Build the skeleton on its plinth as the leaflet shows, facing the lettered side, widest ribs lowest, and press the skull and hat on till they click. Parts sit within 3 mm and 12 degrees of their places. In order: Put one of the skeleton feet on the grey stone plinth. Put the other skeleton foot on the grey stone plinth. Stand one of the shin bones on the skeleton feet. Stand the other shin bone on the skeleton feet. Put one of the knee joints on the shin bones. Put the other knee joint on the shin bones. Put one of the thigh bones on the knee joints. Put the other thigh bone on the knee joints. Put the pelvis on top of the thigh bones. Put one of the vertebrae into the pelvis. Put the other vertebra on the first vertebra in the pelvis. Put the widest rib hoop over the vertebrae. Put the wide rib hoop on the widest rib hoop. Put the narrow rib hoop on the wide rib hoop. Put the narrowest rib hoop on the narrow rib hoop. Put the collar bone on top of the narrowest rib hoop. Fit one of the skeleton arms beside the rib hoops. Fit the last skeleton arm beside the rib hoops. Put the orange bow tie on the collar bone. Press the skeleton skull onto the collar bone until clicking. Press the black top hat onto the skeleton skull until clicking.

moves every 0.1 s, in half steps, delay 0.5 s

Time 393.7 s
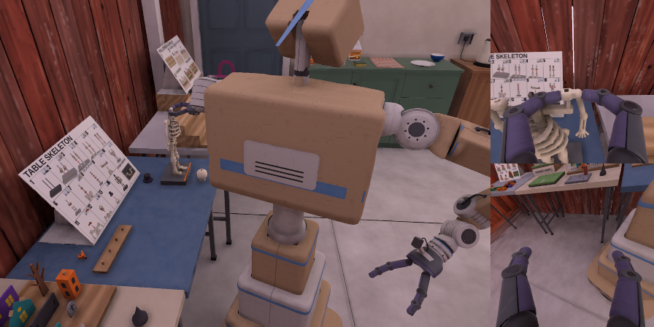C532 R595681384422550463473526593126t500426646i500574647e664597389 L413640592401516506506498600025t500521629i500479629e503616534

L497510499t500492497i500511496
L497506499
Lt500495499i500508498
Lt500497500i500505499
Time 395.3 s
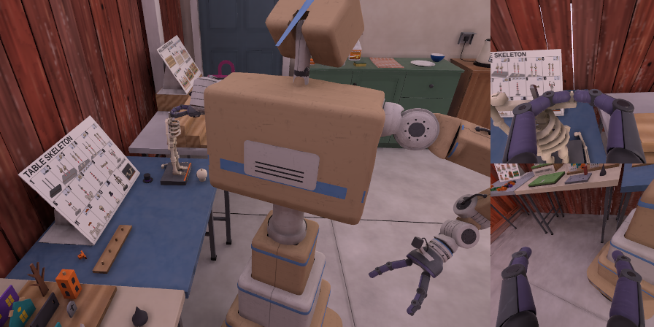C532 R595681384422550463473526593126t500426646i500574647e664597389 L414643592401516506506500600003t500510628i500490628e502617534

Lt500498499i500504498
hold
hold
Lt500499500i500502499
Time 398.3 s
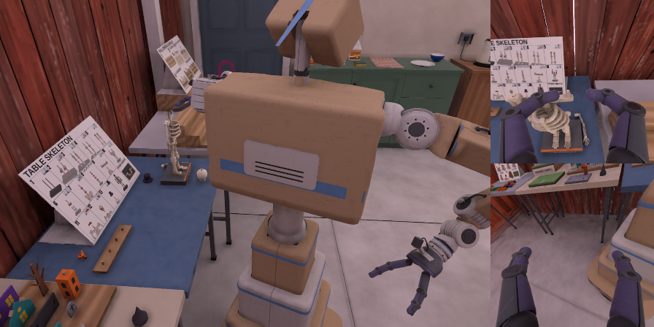C532 R595681384422550463473526593126t500426646i500574647e664597389 L421632591411546503504500600036t500527630i500474631e508599538

L486438466499498475500e466400491
L487458472498498482500e469432491
L491476482497500488500e475458494
L493488488499500491500e481470496
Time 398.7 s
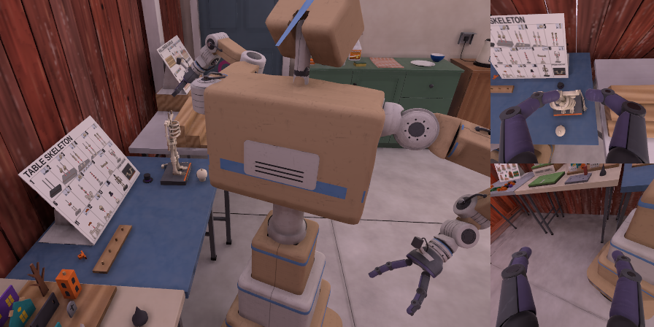C532 R595681384422550463473526593126t500426646i500574647e664597389 L422616587431573503504500600036t500527630i500474631e505578542

L494496494500498493500e486480497
L495500496500498496500e490488499
Le494494499
hold
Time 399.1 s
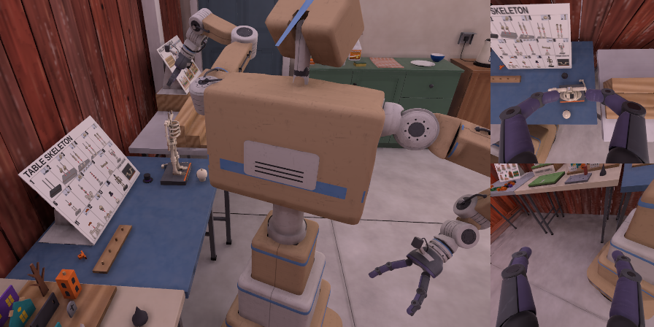C532 R595681384422550463473526593126t500426646i500574647e664597389 L420605580446584502504500600036t500527630i500474631e497556541

hold
hold
hold
R499506498e500508500 L498508497e499512503
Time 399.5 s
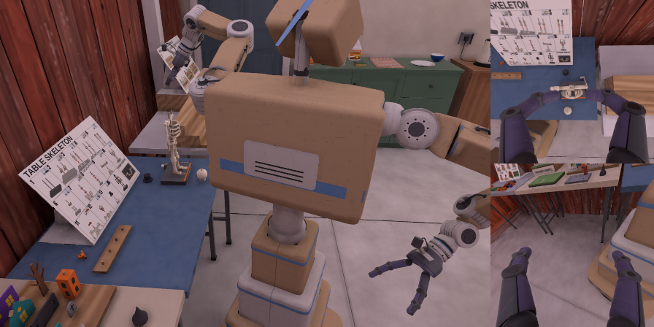C532 R595681384422550463473526593126t500426646i500574647e664597389 L420605579449586501503500600036t500527630i500474631e495552540

R499520498e500522500 L498522497e500530504
R497534499e501536502 L497534499e499544506
R497544499e499548503 L497546499e500554507
R499550498e497552499 L497550499e501558509
R499548498e497552499 L499548498e501556506
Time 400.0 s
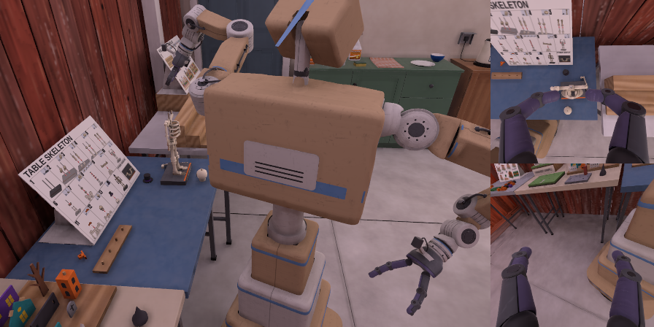C532 R595681384422550463473526593126t500426646i500574647e664597389 L420605579449586501503500600036t500527630i500474631e495552540

R499542498e501546502 L499544498e500550504
R499540498e502542503 L498542497e500548504
R499540498e502540503 L496540498e499546506
R497538499e502540503 L497538499e499546506
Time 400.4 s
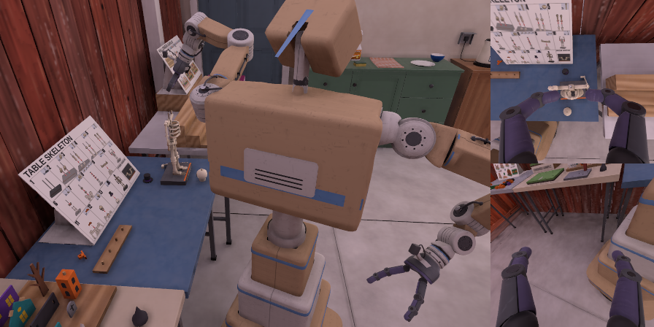C532 R595690384422550463473526593126t500426646i500574647e664608389 L420614579449586501503500600036t500527630i500474631e495565542

R497538499e502540503 L499538498e499546506
R499532498e505532504 L498532497e498542504
R499518498e506520506 L498518497e497530502
Le497512502
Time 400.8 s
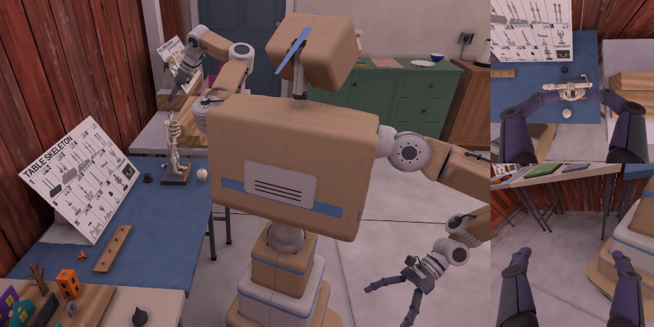C532 R595699384422550463473526593126t500426646i500574647e664615389 L420623579449586501503500600036t500527630i500474631e496573542

hold
R499500498
hold
hold
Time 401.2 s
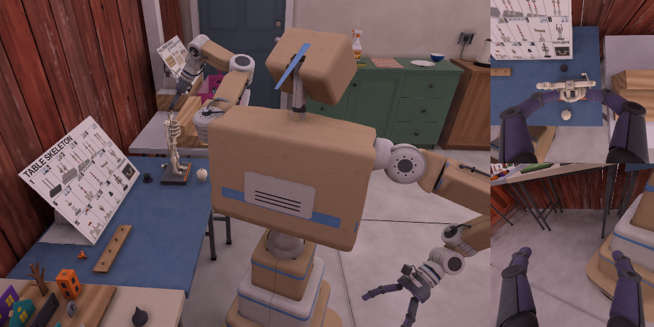C532 R595708384422550463473526593126t500426646i500574647e664623390 L420631579449586501503500600036t500527630i500474631e496583543

B502501500
L497498499 B510504500
B521509500
B530513500
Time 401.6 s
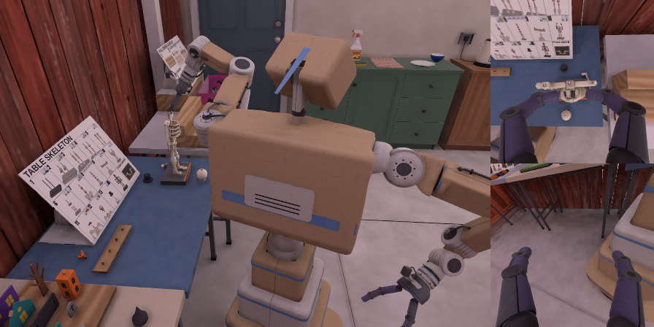C532 R595708384422550463473526593126t500426646i500574647e665624390 L420632579449586501503500600036t500527630i500474631e495584543

B537515500
B537515500
B533514500
B524510500
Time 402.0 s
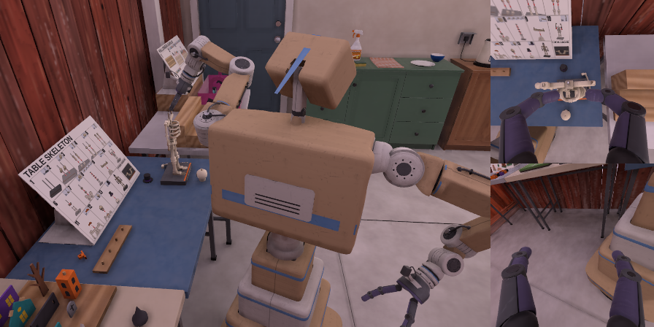C532 R595709386422550463473526593126t500426646i500574647e665624393 L420631580449586502503500600036t500527630i500474631e495584546

B512505500
B506505500
B509513500
B515524500
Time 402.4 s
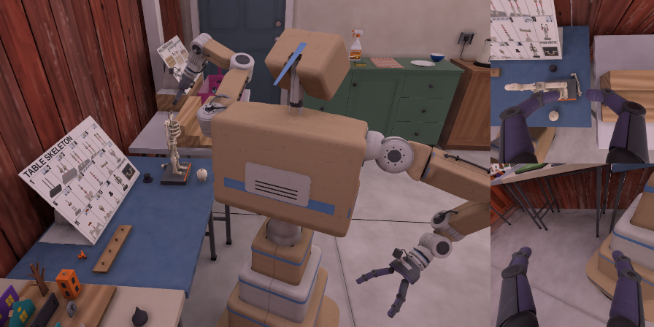C532 R596708402422550463473526593126t500426646i500574647e665624408 L420632598449586501503501600036t500527630i500474631e496584561

B521534500
B526542500
B530548500
B531550500
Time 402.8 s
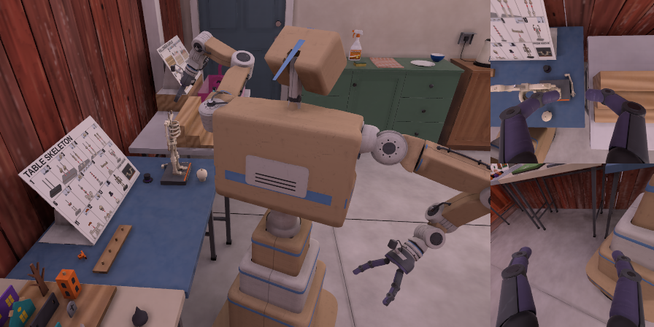C532 R596709409422550463473526593126t500426646i500574647e665624416 L420632604449586502503500600036t500527630i500474631e496584569

B533552500
B531548500
B527543501
B522536501
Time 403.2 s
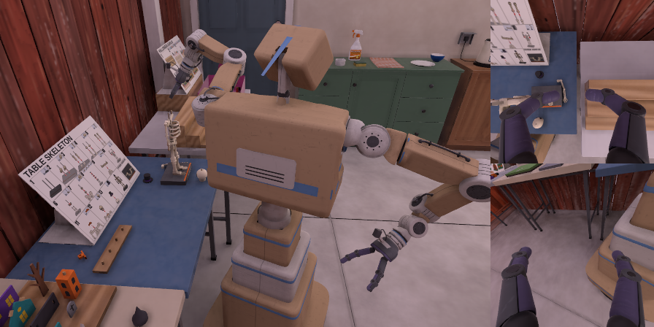C532 R586708424422550463473526593126t500426646i500574647e656624430 L411632619449586501503500600036t500527630i500474631e486585583

B516525500
B509513500
hold
R502500496
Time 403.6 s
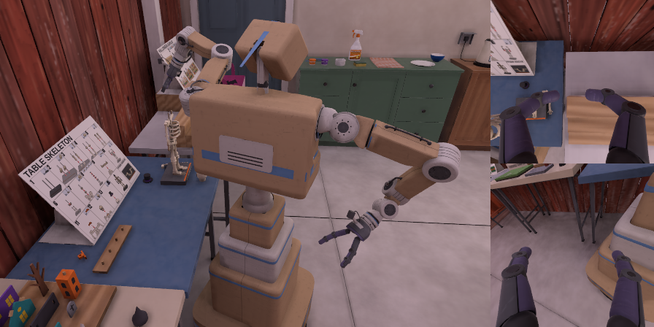C532 R572708445422550463473526593126t500426646i500574647e642624451 L397632640449586501503501600036t500527630i500474631e473584604

hold
hold
hold
hold
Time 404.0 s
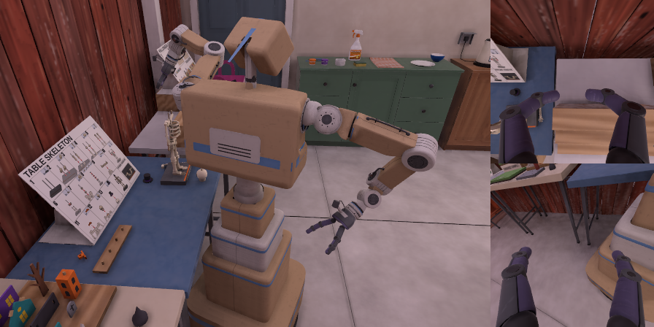C532 R564708457422550463473526593126t500426646i500574647e634624463 L389632652449586501503501600036t500527630i500474631e465584615

hold
L512500493501500497500t500503500i500497500e510492494
L521508485500500493500e516484488
L508524464499498484500e505472485
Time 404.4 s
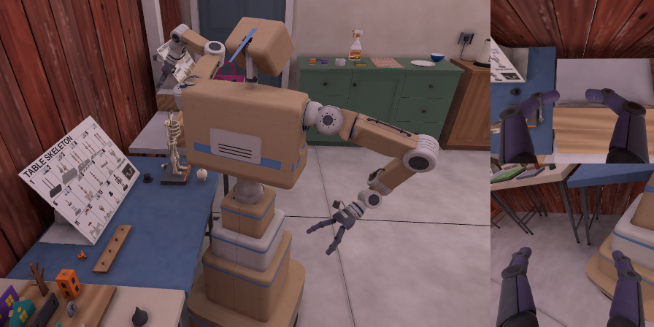C532 R565708457422550463473526593126t500426646i500574647e634624463 L389632651449586501503500600036t500527630i500474631e465584616

L490542443499496475500e484464489
L485556427500496469500e470470497
L487566419500496467500e458474500
L496572418499494465500e449482506
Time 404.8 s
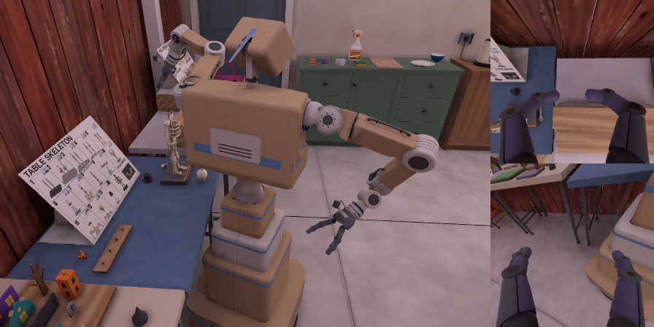C532 R565708457422550463473526593126t500426646i500574647e634624463 L391632650450587501503500600039t500528630i500473631e467583614

L504574424499494465500e442496513
L505578429499496465500e425496512
L504582431498496463500e408496508
L505584436500496462500e395510509
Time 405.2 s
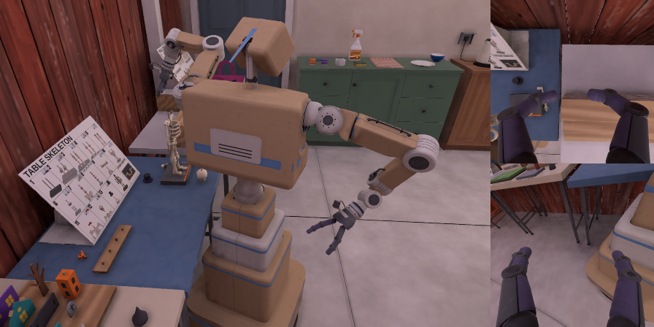C532 R565708456422550463473526593126t500426646i500574647e634624463 L391641640464593500501500600042t500530630i500471631e464577613

L502586440501496464500
L502584442501496464500
L503580448500496467500
L503582451503496470500
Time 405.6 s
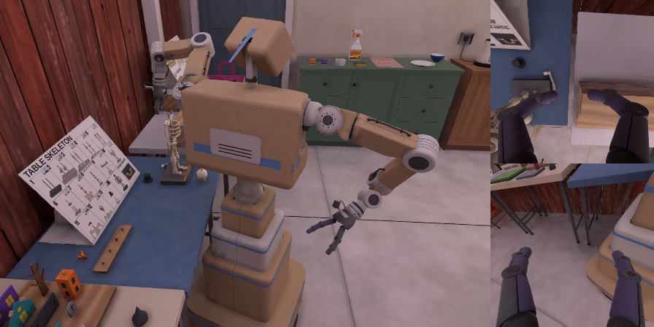C532 R565708457422550463473526593126t500426646i500574647e634624463 L392660621494600500497500600042t500530630i500471631e445575615

L502582454502498473500
L501576460502498477500
L501570468503498482500
L502560477501498487500
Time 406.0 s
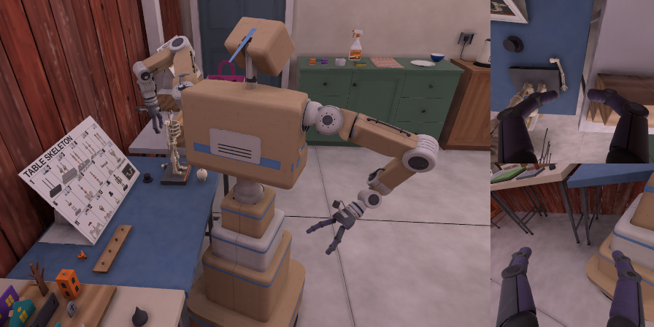C532 R565708457422550463473526593126t500426646i500574647e634624463 L394677610518598500495501600042t500530630i500471631e426581616

L501544487501498494500
L500530493
L500520496500500500500
L499512498
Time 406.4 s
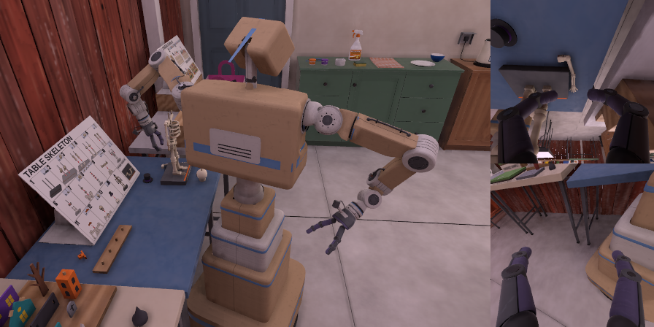C532 R565708457422550463473526593126t500426646i500574647e634624463 L395695600538592502493501600042t500530630i500471631e405594612

L499506498
L499502498
hold
hold
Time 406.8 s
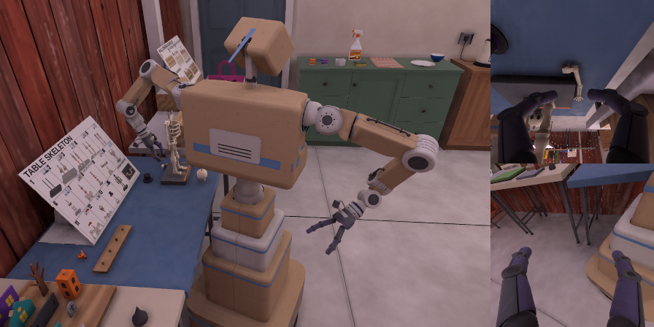C532 R565708457422550463473526593126t500426646i500574647e634624463 L395706597545589503492500600042t500530630i500471631e396602607

hold
hold
hold
L502496499
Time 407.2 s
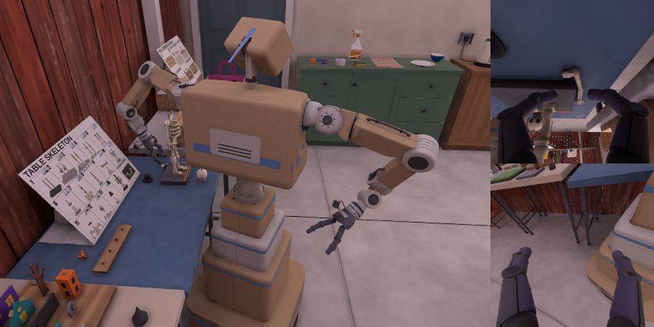C532 R565708457422550463473526593126t500426646i500574647e634624463 L395709597545589503492501600042t500530630i500471631e395603607

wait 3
L501512497
L501528497
L501536497
L501534497
L499528498
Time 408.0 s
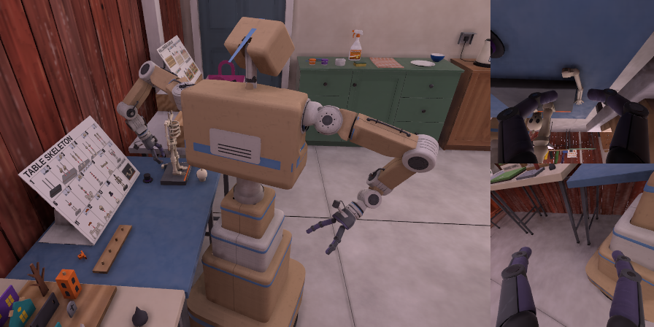C532 R565708457422550463473526593126t500426646i500574647e634624463 L395709597544590503492501600042t500530630i500471631e395603607

L499522498
L502512499
L501508497
Li500499500
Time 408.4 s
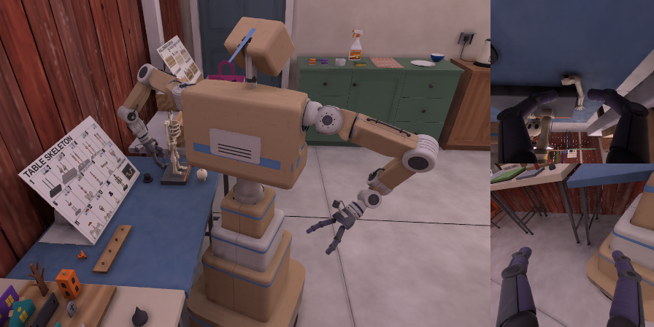C532 R565708457422550463473526593126t500426646i500574647e634624463 L396714597545589503492501600042t500530630i500471631e393607606

hold
hold
hold
L497504499t500495501i500503501
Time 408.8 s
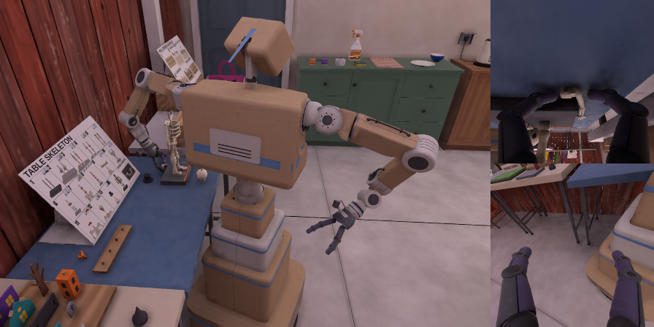C532 R565708457422550463473526593126t500426646i500574647e634624463 L396719597545589503492501600042t500530630i500471630e391610604

L494506499i500504501
hold
Lt500501501i500500501
Lt500498500i500505500
Lt500495499i500509498
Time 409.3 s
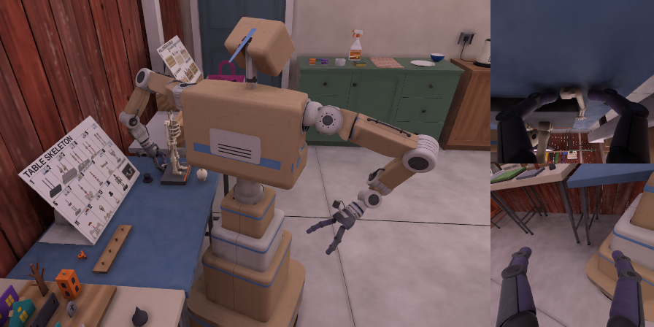C532 R565708457422550463473526593126t500426646i500574647e634624463 L396720597544590503492500600042t500530629i500471629e391610604

Lt500494498i500511497
Lt500494499i500509498
Lt500494499i500508498
Lt500494500
Lt500493499i500509498
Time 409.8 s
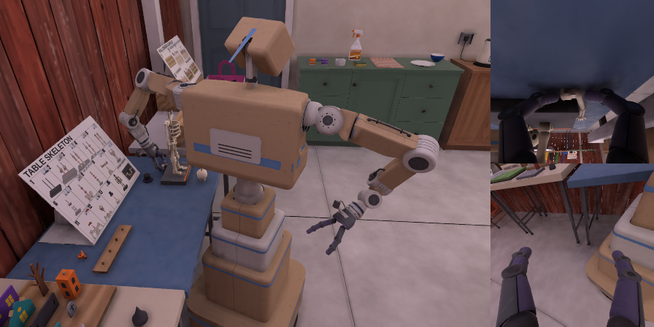C532 R565709457422550463473526593126t500426646i500574647e634624463 L395720597544590503492501600035t500525629i500474629e391610603

hold
Lt500493499
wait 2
L500492496
L500480496
L500462500
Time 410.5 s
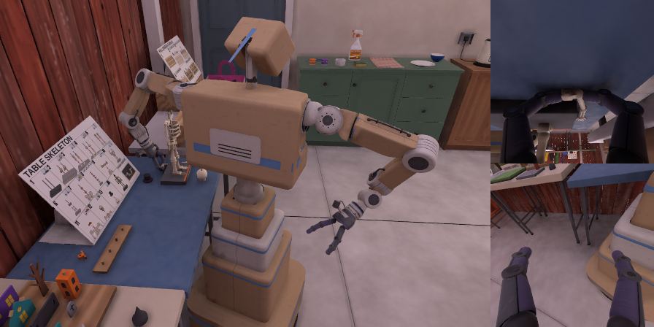C532 R565708457422550463473526593126t500426646i500574647e634624463 L395720597544590503492500600025t500522628i500480628e391610603

L499444503t500496499i500506498
L501426506t500497499i500505498
L501412513500500500500t500496499i500507498
L500400523499500503500t500495498i500508497e542432518
L500394531499500506500t500494497i500509496e546414509
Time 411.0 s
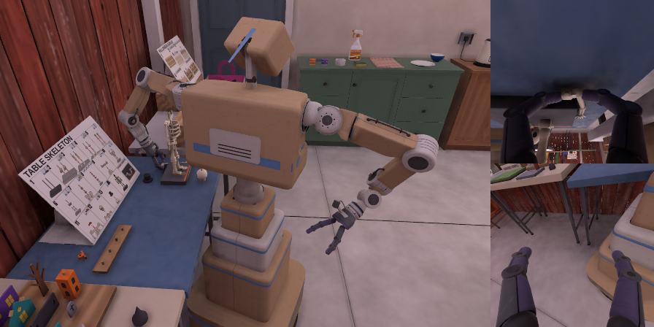C532 R565708457422550463473526593126t500426646i500574647e634624463 L395717597544590503492500600025t500521629i500479629e392609604

L498392534499502510500t500493497i500510496e554408504
L495392534500502514500t500492496i500511495e562404497
L495394534500500519500e574410494
L494394536499500524500t500492496i500512495e587422493
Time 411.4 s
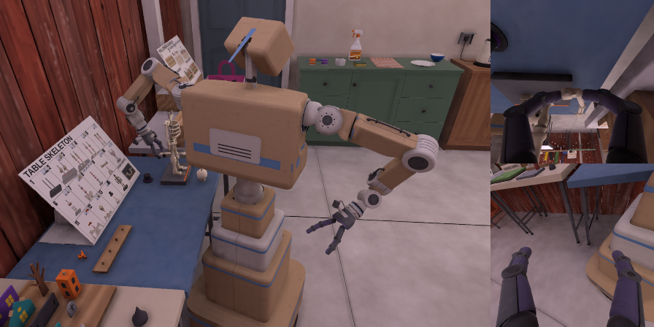C532 R565708457422550463473526593126t500426646i500574647e634624463 L395701600543590503492501600026t500521630i500479630e398600609

L493394538499502529500
L492394540499502532500
L492396543499502536500
L488400545498500539500
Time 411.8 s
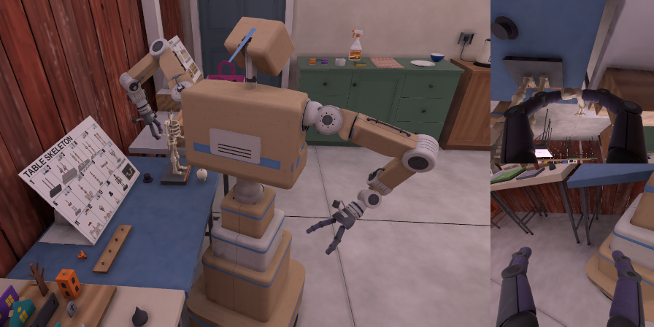C532 R565708457422550463473526593126t500426646i500574647e634624463 L394678607534594502493500600025t500521630i500479629e410580610

L490408544498500539500
L490418541498502539500
L493438535500502533500
L495456526500500523500
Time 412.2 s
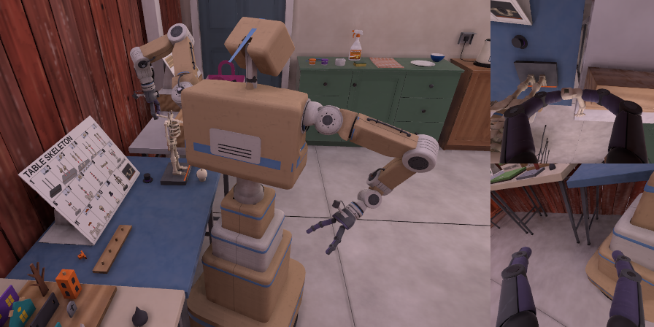C532 R565708457422550463473526593126t500426646i500574647e634624463 L392653617507600501494499600025t500521630i500479629e438564608

L494470518501500516500t500493497i500510496
L496480512500500514500t500495498i500506498
L495488508499500510500t500496499i500505499
L496492505500500504500
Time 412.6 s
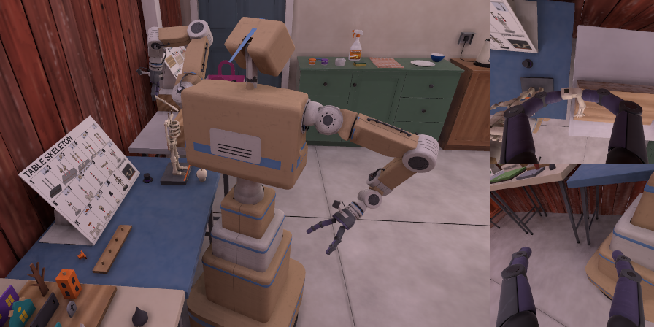C532 R565709457422550463473526593126t500426646i500574647e634624463 L389635627479598500495499600025t500521630i500479629e456562605

Lt500496498
Li500506498
L499498498
hold
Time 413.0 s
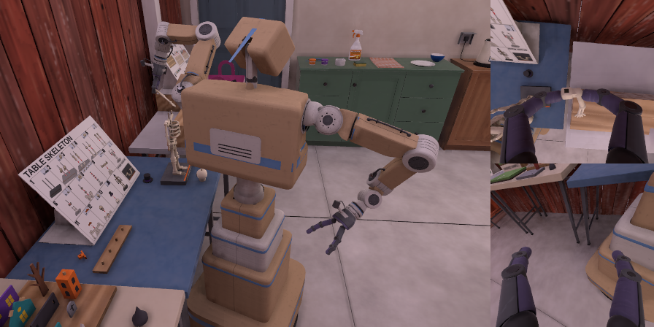C532 R565708457422550463473526593126t500426646i500574647e634624463 L389631630469595500495498600025t500521630i500479630e461563605

hold
B497495500
B491486500
B484477500
L502492492501500502500 B478469500
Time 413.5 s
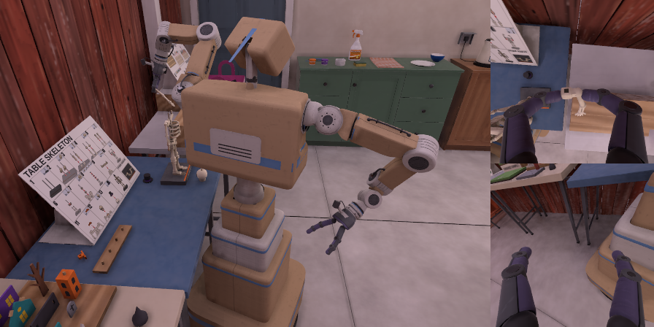C532 R565708457422550463473526593126t500426646i500574647e634624463 L389630630468595500495498600026t500521630i500479630e461564605

B474463500
B472460500
B471458500
B471458500
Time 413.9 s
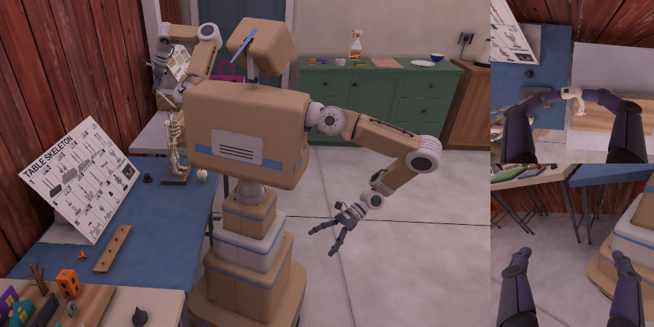C532 R567708453422550463473526593126t500426646i500574647e636624460 L391631627468595500495498600026t500521630i500479630e463564602

B474461500
B477467500
B482474500
B489483499
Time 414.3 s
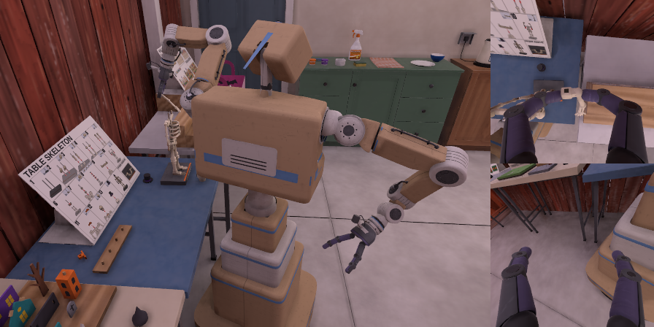C532 R578708435422550463473526593126t500426646i500574647e646624444 L401630609468595500495498600026t500521630i500479630e473564586

B494492500
B492494500
L497500499 B483488499
B472481499
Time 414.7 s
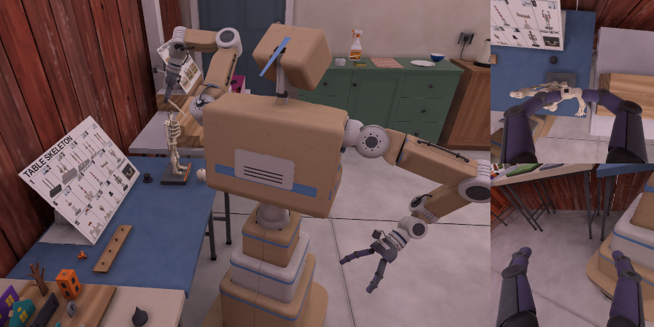C532 R588709418422550463473526593126t500426646i500574647e656624426 L412629592467595500495498600026t500521630i500479630e484564568

B464476500
B460472500
B461473499
B467478499
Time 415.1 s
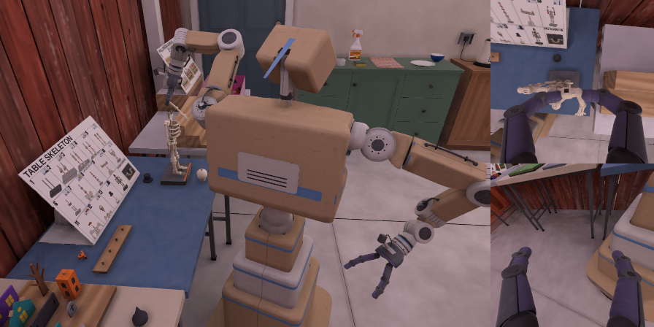C532 R590708414422550463473527593126t500426646i500574647e659624420 L413631588468595500495499600026t500521630i500479630e486564562

B476484500
B488492500
L496502505
hold
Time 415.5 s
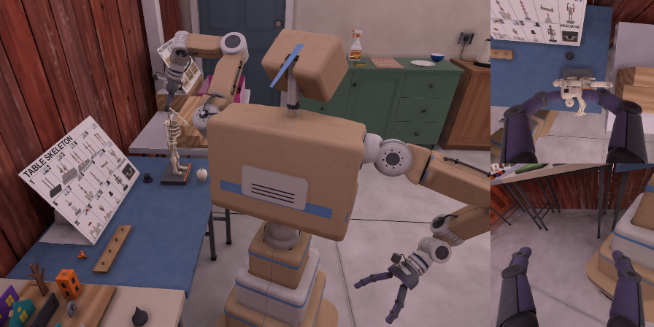C532 R593709393422550463473526593126t500426646i500574647e663624402 L418630567468595501495498600026t500521630i500479630e490564545

hold
hold
hold
hold
